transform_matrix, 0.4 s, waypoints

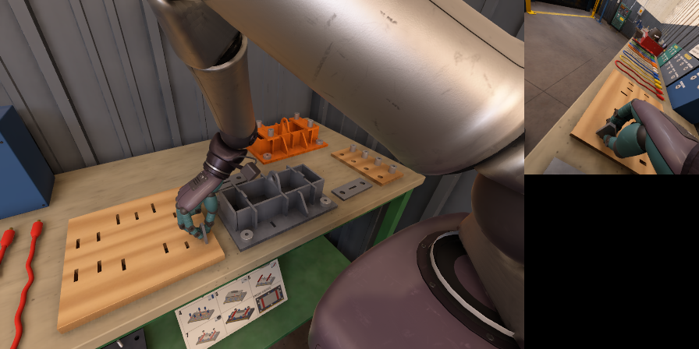R 449 199 29, -5 0 -100, -1 100 0, 1, tips 15 39 124, 23 55 125, 6 55 125, -10 40 63, -21 39 57. Base. Camera 60 273 434, 71 -42 -56, -50 -87 1
matrix: -0.999 -0.007 -0.052 0.449 -0.007 1.000 -0.005 0.199 0.052 -0.004 -0.999 0.029; gripper: 0.001; thumb: 0.015 0.039 0.124; index: 0.023 0.055 0.125; middle: 0.006 0.055 0.125; ring: -0.010 0.040 0.063; little: -0.021 0.039 0.057
base: 0.000 0.000 0.000

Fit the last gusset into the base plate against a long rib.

matrix: -0.984 0.168 -0.061 0.447 0.168 0.986 0.004 0.190 0.061 -0.006 -0.998 0.076; gripper: 0.000; thumb: 0.016 0.052 0.120; index: 0.022 0.048 0.123; middle: 0.005 0.048 0.122; ring: -0.010 0.040 0.059; little: -0.021 0.040 0.054
